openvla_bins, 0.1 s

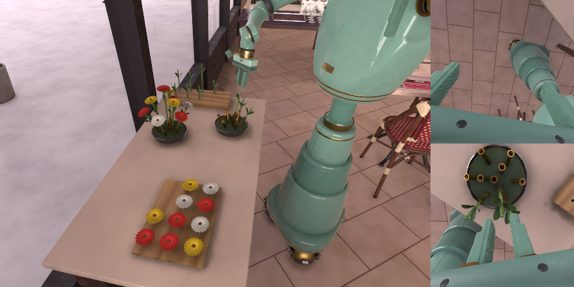R 118 -272 1171, -11 84 54, -59 -49 64, 22. L 383 -197 488, 0 77 63, -32 -60 73, 110. Base. Camera 1551, 0 -77 -63

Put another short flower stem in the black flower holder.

128 126 126 129 129 127 51 128 128 128 128 128 128 255 128 128 128
